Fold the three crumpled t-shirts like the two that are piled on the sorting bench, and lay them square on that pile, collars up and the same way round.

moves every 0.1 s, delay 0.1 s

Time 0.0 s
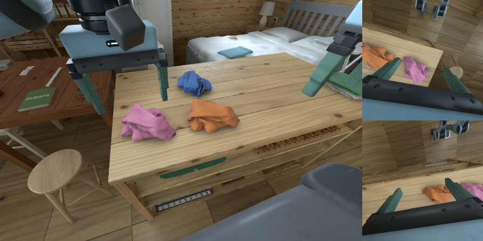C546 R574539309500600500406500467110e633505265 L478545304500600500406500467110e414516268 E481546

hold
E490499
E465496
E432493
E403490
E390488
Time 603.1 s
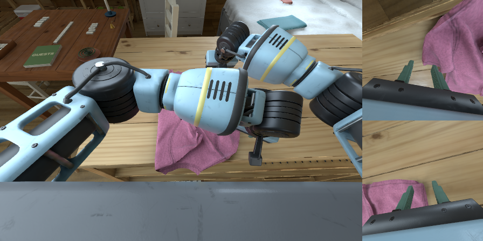C558 R538605380498588547600500503048e590558297 L552605304515593534411498546046e468550297 E500558

R501514495 L501515498
R500514495 L501515498
R501508497 L500509499
hold
R500500500
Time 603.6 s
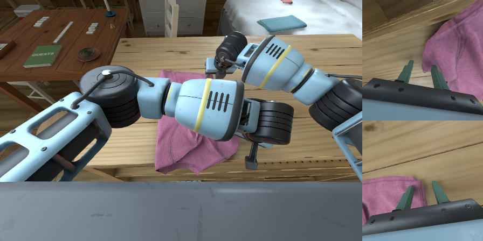C558 R539610379498588547600500503048e591560296 L552610303515593534411498546046e468553296 E500558

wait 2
R500501501 L500501500
R500502501 L500502501
R500503501 L500503501
R500503501500500500494 L500503501500500500495
R498502501 L500502501
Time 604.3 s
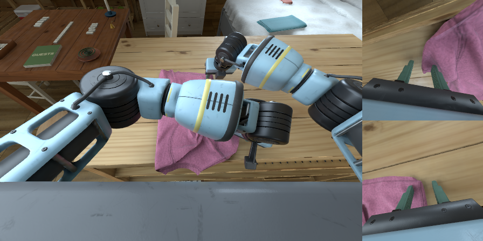C558 R539611379498588547600500503048e591561296 L552611303515593534411498546046e468554296 E500558

R497502501500500500491 L499502502500500500489
R496502501 L497501502
R497502501500500500494 L497500502500500500483
R497502501 L497500501
R497502500500500499494 L498501502500500500495
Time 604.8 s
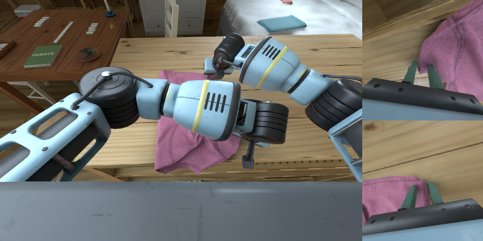C558 R537612380498588547600501503030e589561296 L552612304515593534411498546029e467554297 E500558

R496502500 L498502503
R497502500500500500490 L497502503500500500490
R497503500500500500490 L497503503500500500490
R498503501500500500496 L498503502500500500497
R497503501 L497503502
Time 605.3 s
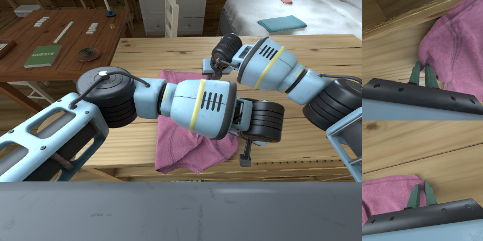C558 R535612380498588547600500503011e588561297 L550612305515593534411498546011e466554297 E500558

R497503500499500500496 L497503502500500501496
R497503500 L496503502
R497504501 L497503502
R496504500 L497503502500500500495
R496503500 L497503502
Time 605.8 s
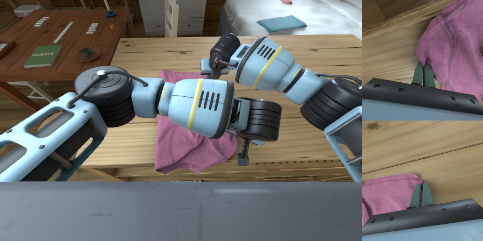C558 R534612380498588547600500503006e586561297 L549612306515593534411497546003e464554298 E500558

L497503502
R499504500
hold
hold
hold
R499502500 L498499501499500500500
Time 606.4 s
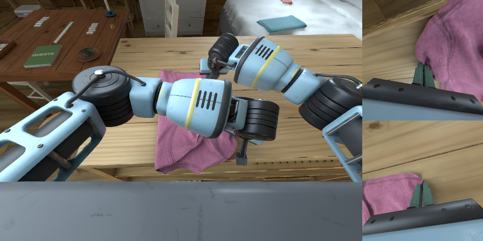C558 R533612380498588547600500503006e586561297 L548612306515593534411497546003e464554298 E500558

R499499500 L496494501499499499500
R498495501 L494487500498498498500
R497491501 L493482499498498498500
R496487500 L490477499497497497500
R495487500501500501500 L486475499496496497500
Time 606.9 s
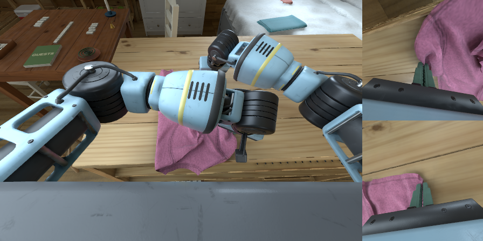C558 R532608380498588547600500503005e585560298 L545605306517593532410502543003e459552300 E500558

R493488501 L483475500495495496500
R492489501500500501500 L482477500494494494500
R491489501500499501500 L480480499494493493500
R491490500 L478484499494493494500e471499504
R490492500500500501500 L476486499493492493500
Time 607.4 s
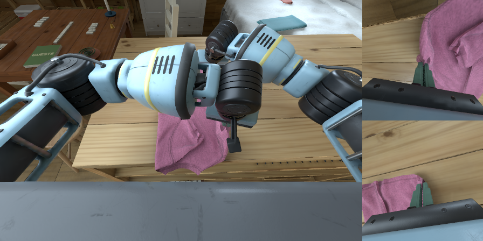C558 R528602380496588547600502504005e584557299 L535593306524594525406516532003e445550302 E500558

R488494500 L475487498492492493500
R488495500501500501500 L474489498492492492500
R488496500501499502500 L473490498492492492500
R488498500 L472495498492491492500
R488500500 L472500498492491492500e461510493
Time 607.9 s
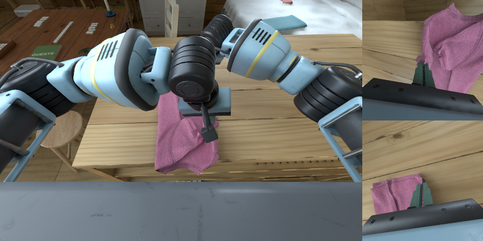C558 R521599380494588548600505505005e580556300 L520587304535592516406533513003e426554301 E500558

R487501501501500501500 L472502498491491492500
R488502501501500502500 L473501499492492492500
R488502500 L474504500492492492500
R489504500500499501500 L475507500492492493500
R490507500500499501500 L475512499492492493500
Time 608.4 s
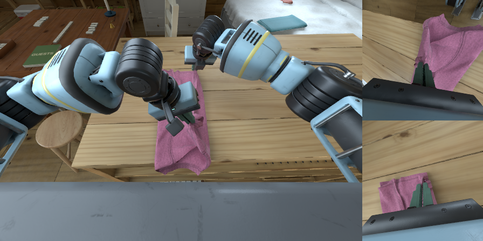C558 R515600380492587549600507505005e575557300 L506588304546588508412547493003e406561294 E500558

R491509500 L476516498493492493500
R491511500500500501500 L478519497494493493500
R492511500501500501500 L481521497495494494500
R494511500 L486521499496496496500
R495509500 L490519501497497497500
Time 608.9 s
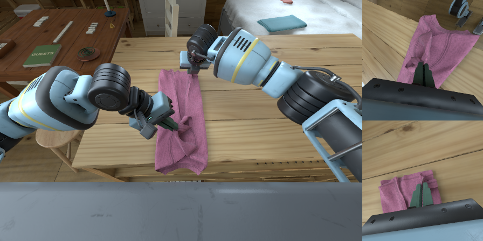C558 R510605380490586549600508506005e572560300 L495598303555583505419555477003e391570283 E500558

R497508499500500501500 L493515501498498498500
R499507499 L495512500498498499500
L498507500
hold
R500500500
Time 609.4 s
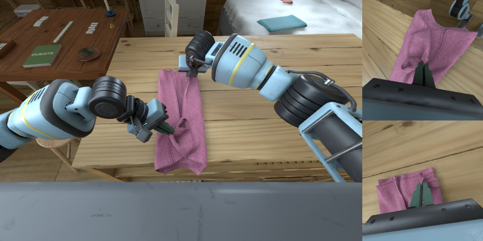C558 R509608380489586549599509506005e572561300 L493604303557582504421556474003e389572279 E500558

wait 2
R498501501 L500501499
R495501502 L500502499
R494501502 L500503499
R495500502 L500503498
hold
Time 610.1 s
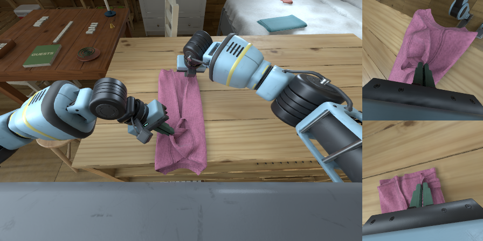C558 R507608381490586549599509506005e569561300 L493605302557582504421556474003e389573279 E500558

hold
hold
hold
R498499500500500500506 L499499501500500500514
R497499500500500500517 L498498501500500500519
R496499500 L497497501
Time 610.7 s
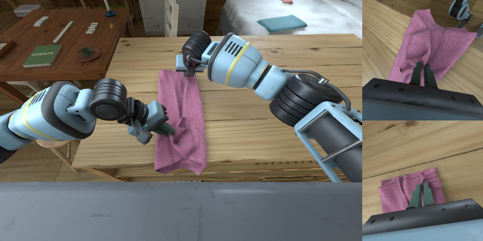C558 R506608381489586549599509506021e568561300 L492604302557582504421556474022e388573279 E500558

R496499500 L497496500
R497499499
hold
R500500500
hold
hold
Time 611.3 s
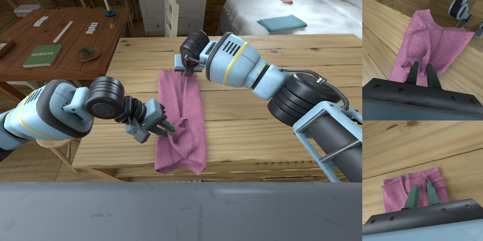C558 R505608380490586549599509506022e567560300 L492603302557582504421556474022e388572278 E500558

hold
R493498500500500500503 L494495499500500500506e493493497
R488495501500499500507 L486490500501500500512
R489490501500497499500 L479484505505503501500
R495488500500495499504 L476479511509505503504
R499485500500493499500 L478477519511506504500
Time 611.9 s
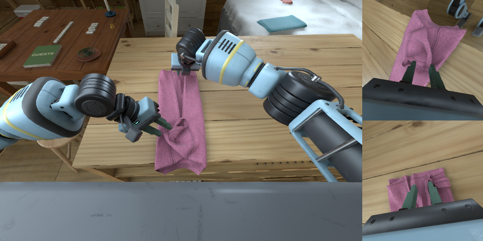C558 R502605381489586549599508509032e564558301 L485599304556583507420556479038e382567276 E500558

R501485501500493498503 L483480527511507504504
R501486500500493498500 L487485534512507504500
R501489499500492499503 L491489537512507504500
R502491500500491499500 L495494537511509505500
R504493501501489499500 L498498536511511507504
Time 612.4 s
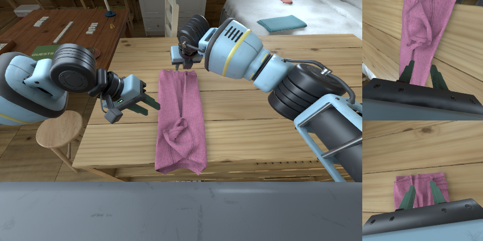C558 R502598381484587547597506523039e567555302 L477590320551584518415552502042e382561278 E500558

R505495501501489499500 L497501536511511508500e512492514
R506495501500489499505 L495501538510511507500
R507495501500488499500 L495500538509512507500
R509495502501488500500 L496499538510512508503
R510497501501489500500 L497501539510511508500
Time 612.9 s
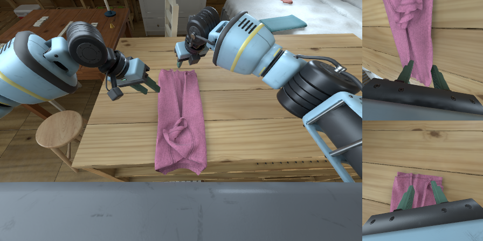C558 R505595381476587544590503543044e572554301 L476589340544587523412537529049e390558286 E500558

R511498500500489499505 L498502540510511507500
R512498500500489499500 L499503540509511507500
R514498501500489499500 L499503540509511507503
R514498501501490499500 L500502539509511507500e520492513
R515499501501490499504 L500503538509510507500
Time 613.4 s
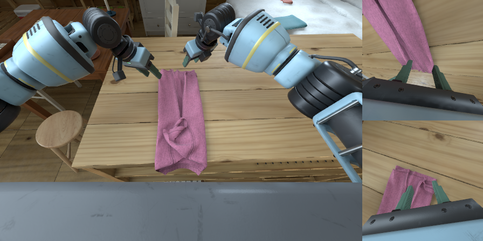C558 R512593381469587539580502560049e578554300 L475591361538588529417519552052e400555293 E500558

R514499501500490500500 L499504538509510507500
R514499502500491500500 L498505538509509506500
R511500501500492499500 L498504532507507505500
R508501501500494499500 L498503522505505504505
R504500500 L499501511503503502500
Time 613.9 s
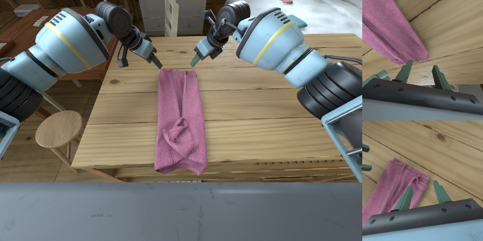C558 R518593382464587534569500573053e581554300 L474592380534587535426502567054e412553298 E500558

R502500500500500500504 L500501503502501500497
R500500500
L499500500
hold
hold
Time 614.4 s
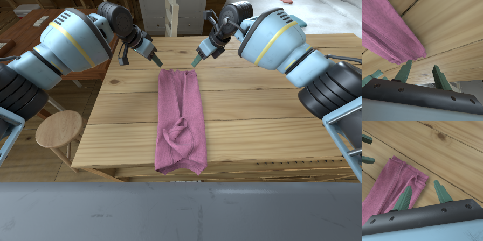C558 R519593382463587534568500573057e582554300 L474593382534587537427500568054e412553298 E500558

hold
R498506504500500500496 L503506504
R495512509500500500494 L506513508500500500497
R493518512 L508519512499500500507
R492519514 L509520515
R493517512 L509518513
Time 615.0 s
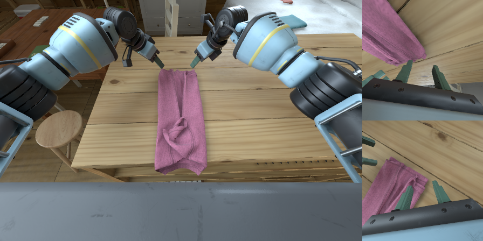C558 R517598386463587533568501573051e574555301 L476598386534587536427501568051e420556300 E500558

R494513508 L507514509
R497507504 L504507505
hold
hold
R500500500
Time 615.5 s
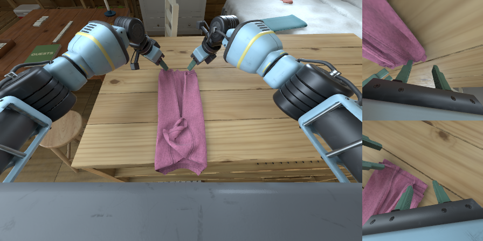C558 R515603389463587534568500573051e569556301 L479603389534587536427501568051e425557300 E500558

R500501500500500500503 L499501500500500501503
R501503498 L500503498
R502505496 L501506495
R502509497 L500510496
R499512498 L500512498
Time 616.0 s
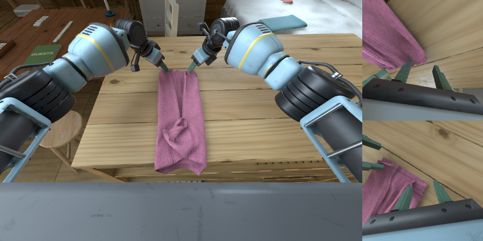C558 R516605388463587534568500573054e570558301 L479606388533587536427500568054e424558300 E500558

R499511500 L500511500e500502499
R500509500500500500505 L500509500500500499505
L500504500
L500502500500500500500
L500500500500500500497
